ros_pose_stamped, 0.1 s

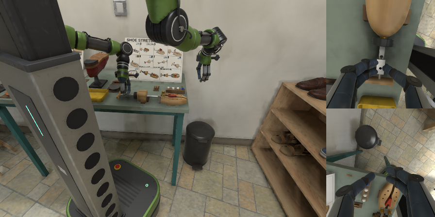R 546 -267 917, 0 -1 -100, -68 -73 1, 23, tips 0 -21 146, 12 19 146, -12 19 146. L 277 79 834, 2 -1 -100, -89 -46 -1, 7, tips 0 12 143, 12 -12 145, -12 -12 145. Base. Camera -292 -503 1265, 72 42 -56, 52 -86 2
right_pose: {position: {x: 0.5460, y: -0.2665, z: 0.9174}, orientation: {x: 0.931, y: -0.364, z: 0.002, w: 0.004}}
right_gripper: {position: 0.0226}
right_thumb: {thumb_x: 0.0000, thumb_y: -0.0207, thumb_z: 0.1456}
right_index: {index_x: 0.0115, index_y: 0.0191, index_z: 0.1462}
right_middle: {middle_x: -0.0115, middle_y: 0.0190, middle_z: 0.1463}
left_pose: {position: {x: 0.2771, y: 0.0791, z: 0.8336}, orientation: {x: -0.854, y: 0.520, z: -0.011, w: 0.001}}
left_gripper: {position: 0.0070}
left_thumb: {thumb_x: 0.0000, thumb_y: 0.0119, thumb_z: 0.1433}
left_index: {index_x: 0.0115, index_y: -0.0122, index_z: 0.1448}
left_middle: {middle_x: -0.0115, middle_y: -0.0120, middle_z: 0.1451}
base: {forward: 0.0000, left: 0.0000, turn_left: 0.000}

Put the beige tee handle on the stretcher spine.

right_pose: {position: {x: 0.5460, y: -0.2665, z: 0.9175}, orientation: {x: 0.931, y: -0.364, z: 0.002, w: 0.004}}
right_thumb: {thumb_x: 0.0000, thumb_y: -0.0204, thumb_z: 0.1455}
right_index: {index_x: 0.0115, index_y: 0.0189, index_z: 0.1461}
right_middle: {middle_x: -0.0115, middle_y: 0.0189, middle_z: 0.1464}
left_pose: {position: {x: 0.2795, y: 0.0740, z: 0.8342}, orientation: {x: -0.854, y: 0.520, z: -0.011, w: 0.001}}
left_gripper: {position: 0.0000}
left_thumb: {thumb_x: 0.0000, thumb_y: -0.0006, thumb_z: 0.1379}
left_index: {index_x: 0.0115, index_y: -0.0012, index_z: 0.1402}
left_middle: {middle_x: -0.0115, middle_y: -0.0001, middle_z: 0.1398}
base: {forward: 0.0001, left: 0.0000, turn_left: 0.000}
